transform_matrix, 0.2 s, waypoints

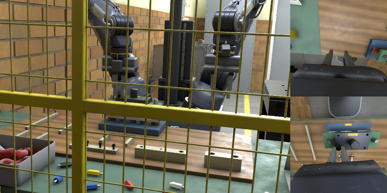R 413 -97 140, 0 0 -100, -7 100 0, 16. L 414 239 165, 0 0 -100, 0 -100 0, 37. Base. Camera 1566 296 376, -95 -25 -20, -26 96 4
right matrix: -0.998 -0.065 -0.001 0.413 -0.065 0.998 0.001 -0.097 0.001 0.001 -1.000 0.140; gripper: 0.016
left matrix: 1.000 0.003 0.003 0.414 0.003 -1.000 0.001 0.239 0.003 -0.001 -1.000 0.165; gripper: 0.037
base: 0.000 0.000 0.000

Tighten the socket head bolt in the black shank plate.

right matrix: -0.998 -0.067 -0.003 0.413 -0.067 0.998 0.001 -0.097 0.003 0.001 -1.000 0.139; gripper: 0.000
